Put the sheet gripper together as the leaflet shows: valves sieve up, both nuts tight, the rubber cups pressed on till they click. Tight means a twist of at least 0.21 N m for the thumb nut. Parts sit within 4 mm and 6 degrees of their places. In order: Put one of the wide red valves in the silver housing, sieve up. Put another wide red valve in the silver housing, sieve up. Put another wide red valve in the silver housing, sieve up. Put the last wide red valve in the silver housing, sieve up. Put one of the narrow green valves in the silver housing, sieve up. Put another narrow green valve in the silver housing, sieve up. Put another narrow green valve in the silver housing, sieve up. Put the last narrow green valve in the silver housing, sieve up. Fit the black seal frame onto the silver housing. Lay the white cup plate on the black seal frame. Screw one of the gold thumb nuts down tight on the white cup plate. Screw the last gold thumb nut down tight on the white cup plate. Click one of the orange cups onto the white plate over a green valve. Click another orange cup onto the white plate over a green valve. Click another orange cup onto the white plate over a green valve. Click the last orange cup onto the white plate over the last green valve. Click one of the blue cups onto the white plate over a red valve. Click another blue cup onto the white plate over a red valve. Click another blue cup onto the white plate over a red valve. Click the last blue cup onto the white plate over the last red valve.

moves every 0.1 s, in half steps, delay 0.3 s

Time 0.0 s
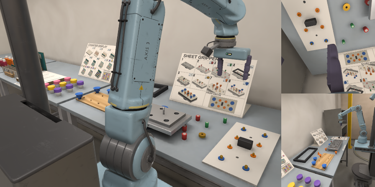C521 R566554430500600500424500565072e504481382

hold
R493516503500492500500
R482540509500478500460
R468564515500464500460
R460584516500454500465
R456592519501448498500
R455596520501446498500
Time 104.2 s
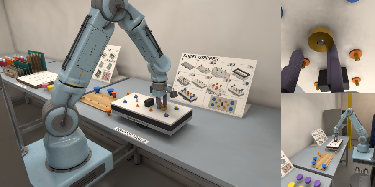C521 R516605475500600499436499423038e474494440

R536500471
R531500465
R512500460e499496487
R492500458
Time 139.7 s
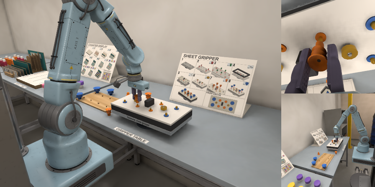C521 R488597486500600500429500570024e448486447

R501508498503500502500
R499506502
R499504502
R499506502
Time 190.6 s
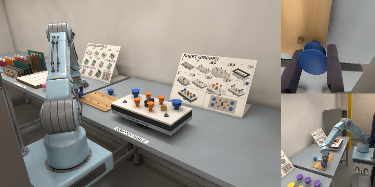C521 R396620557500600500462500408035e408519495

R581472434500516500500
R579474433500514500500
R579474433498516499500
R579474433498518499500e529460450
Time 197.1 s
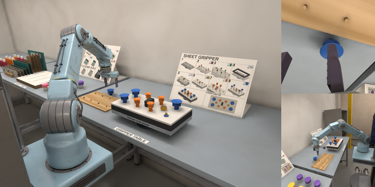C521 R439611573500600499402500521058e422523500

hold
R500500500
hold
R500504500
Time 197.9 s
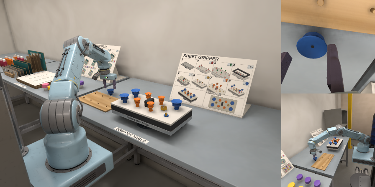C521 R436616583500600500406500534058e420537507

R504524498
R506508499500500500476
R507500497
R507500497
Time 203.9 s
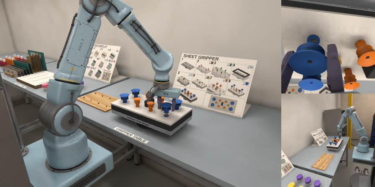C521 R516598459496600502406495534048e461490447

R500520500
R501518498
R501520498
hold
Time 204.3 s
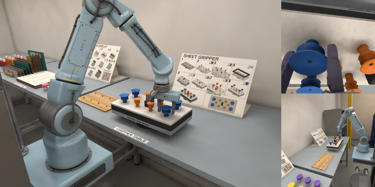C521 R516601459495600502406495534048e462491449

R501508498
R501496498
R501494498
hold
hold
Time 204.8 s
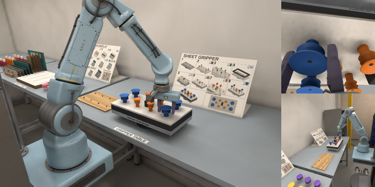C521 R516601459496600502406495534048e462491449

R501496498500500500510
R501498498
R497498501
R493492503
R493470503
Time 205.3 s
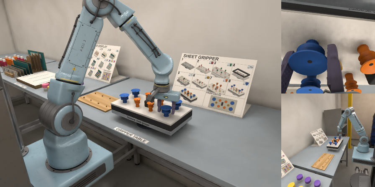C521 R516601459495600502406495534048e463491449

R496444499
R492420490
R485408483
R485416483
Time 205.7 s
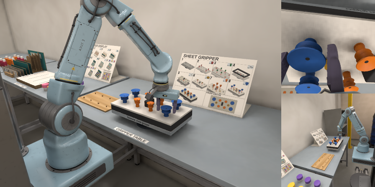C521 R515599459495600502406495534058e460490448

R487436487
R493466493
R498488496
R502500501
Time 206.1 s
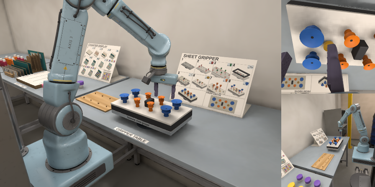C521 R512580457496600502406495534058e449483437

hold
hold
hold
hold
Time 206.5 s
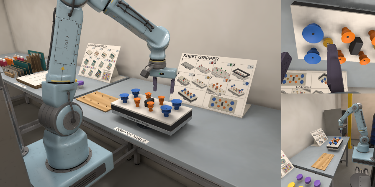C521 R511576456495600502406495534058e447482434

hold
hold
hold
hold
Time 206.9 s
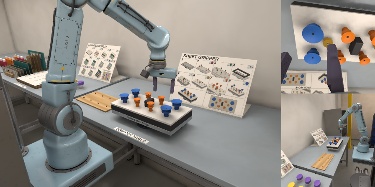C521 R511576456495600502406495534058e447482434

hold
hold
hold
hold
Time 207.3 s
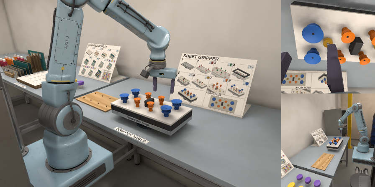C521 R511576456495600502406495534058e447482434

done
